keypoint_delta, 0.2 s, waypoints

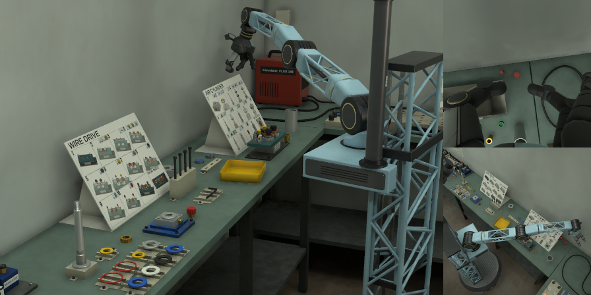R 57 544 3133, -29 93 20, 54 -1 84, 38, tips 0 -32 158, 30 124 157, 0 30 160, -30 125 157. Base. Camera 809, 0 28 96, 100 1 0

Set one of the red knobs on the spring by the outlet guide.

R497528506504500503499501495t500500500i500499501m500500500r500500500 B500500501
